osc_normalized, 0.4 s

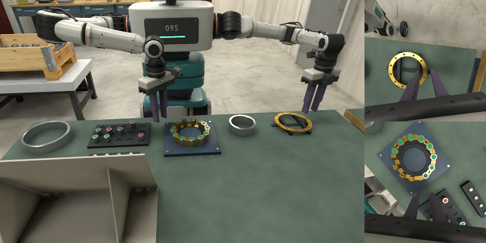R 333 -53 944, 0 0 -100, 73 -68 0, 29. L 277 546 927, 0 0 -100, -28 96 0, 34. Base. Camera 1078 24 1405, -84 1 -55, 2 100 -2

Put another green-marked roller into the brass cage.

[0.001, -0.495, -0.016, 0.002, -0.007, 0.214, 0.55, 0.000, 0.000, 0.000, 0.000, 0.000, 0.000, 0.47, 0.000, 0.000, 0.000]
